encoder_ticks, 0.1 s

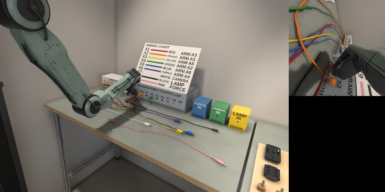R joints -43 24 83 38 -64 -100, 514 554 60, 55 42 -72, -58 81 4, 3, tips 19 41 149, 21 72 151, 8 54 76, -13 51 68. Torso joints 662. Base. Camera 278 -614 493, 24 90 -36, 97 -24 4
1560,2318,2996,2475,1321,906,3,19,41,149,21,72,151,8,54,76,-13,51,68,662,0,0,2048

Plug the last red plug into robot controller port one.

1560,2320,2991,2477,1323,902,0,20,55,145,23,58,146,8,54,76,-13,51,67,662,0,0,2048
